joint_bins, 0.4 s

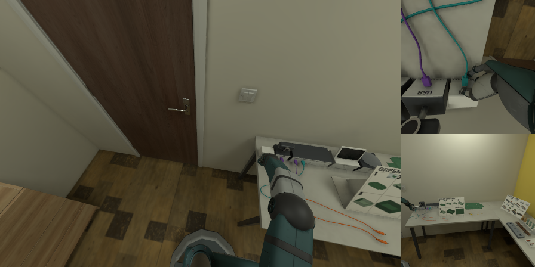R joints -75 76 59 11 -154, 288 730 59, 49 79 -36, -41 -16 -90, 2, tips 18 44 122, 27 82 126, 5 41 64. Torso joints 735. Base. Head 100 54. Camera -73 245 878, -10 58 -81, 98 17 0

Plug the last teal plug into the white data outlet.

128 128 129 128 128 4 128 133 125 128 127 128 128 128 128 128 128 128 128 128 128
